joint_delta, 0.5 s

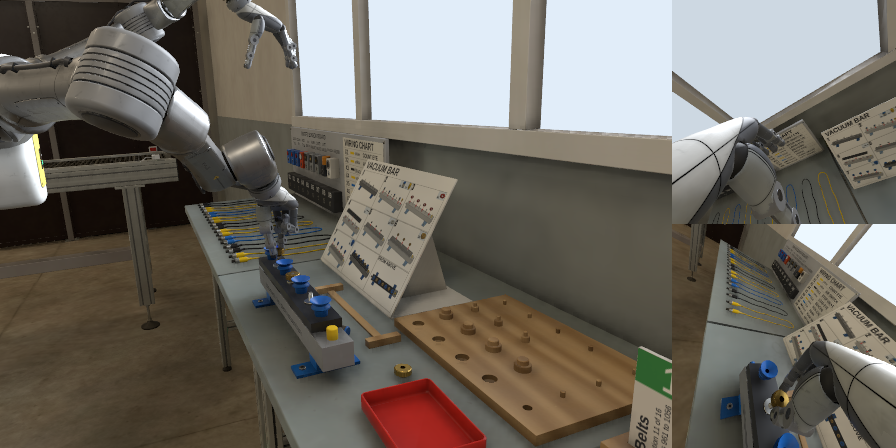R joints 45 88 -72 132 48 -33 36, 520 -310 115, 1 0 -100, 79 62 0, 12, tips 15 31 134, 16 69 136, 7 48 68, -11 46 61. L joints 111 37 -67 69 -102 90 -124, 674 -29 506, 0 0 -100, -100 0 0, 104, tips 9 10 133, 25 -112 135, 6 -113 135, -11 -113 131. Torso joints 756. Camera 85 -1242 415, 51 82 -24, 84 -54 -5

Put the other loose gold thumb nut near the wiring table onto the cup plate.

R496497500498493500503488t501511498i502489497m500500500r500499501
